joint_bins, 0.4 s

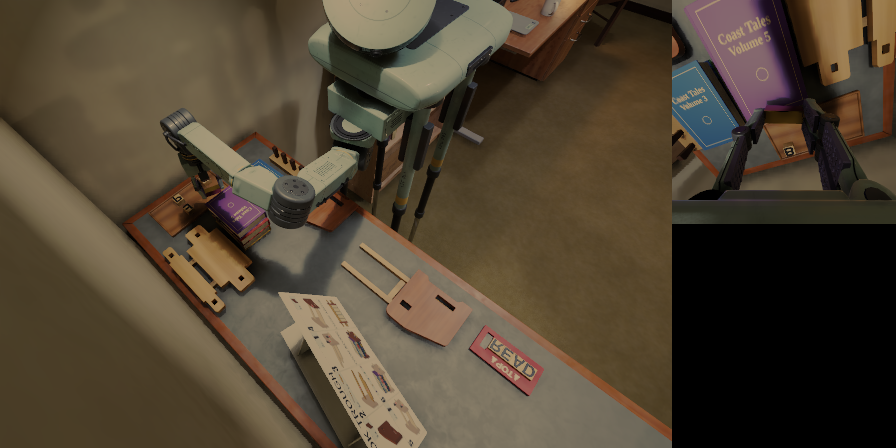R joints -21 112 79 107 66 93 -159, 588 -271 169, 1 -1 -100, 94 -35 1, 47. Torso joints 598. Base. Camera 805 473 1004, -38 -37 -85, -67 74 -2

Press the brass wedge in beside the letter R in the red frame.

57 119 104 172 123 133 141 77 128 128 128 128
